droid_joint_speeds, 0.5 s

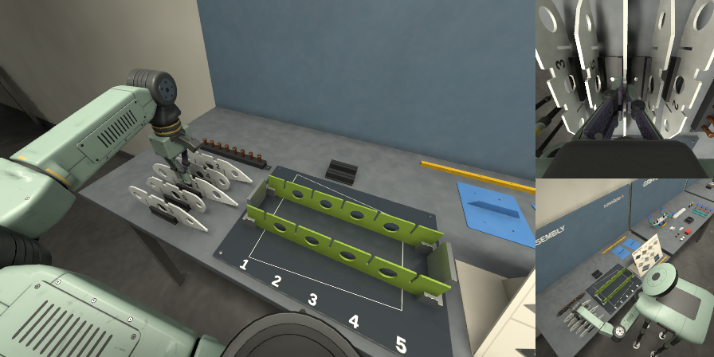R joints -94 104 79 94 75 100 98, 592 365 60, 0 0 -100, 98 -20 0, 4. Torso joints 573. Base. Head 15 43. Camera 236 22 457, 70 19 -69, 26 -97 0

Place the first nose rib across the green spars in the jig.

[0.06, 0.19, -0.16, -0.21, -0.16, 0.20, 0.02, 1.00, 0.000, 0.000, 0.000, 0.000, 0.00, 0.00]
